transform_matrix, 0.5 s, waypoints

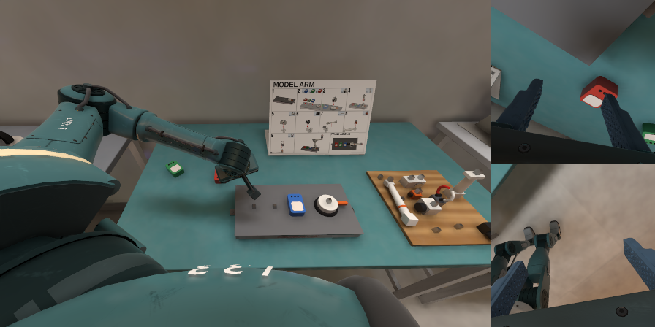R 297 -379 320, 0 0 -100, 0 -100 0, 110. L 443 273 85, 45 27 -85, -73 67 -17, 68. Base. Head 31 45. Camera 99 41 552, 61 36 -71, 51 -86 0
right matrix: 1.000 0.000 0.000 0.297 0.000 -1.000 0.002 -0.379 0.000 -0.002 -1.000 0.320; gripper: 0.110
left matrix: -0.524 -0.726 0.446 0.443 -0.694 0.667 0.270 0.273 -0.494 -0.168 -0.853 0.085; gripper: 0.068
base: 0.000 0.000 0.000
head: 0.533 0.787

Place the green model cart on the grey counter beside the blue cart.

right matrix: 1.000 0.000 0.000 0.296 0.000 -1.000 0.000 -0.379 0.000 0.000 -1.000 0.320
left matrix: -0.393 -0.906 0.159 0.416 -0.907 0.410 0.097 0.468 -0.153 -0.107 -0.982 0.066
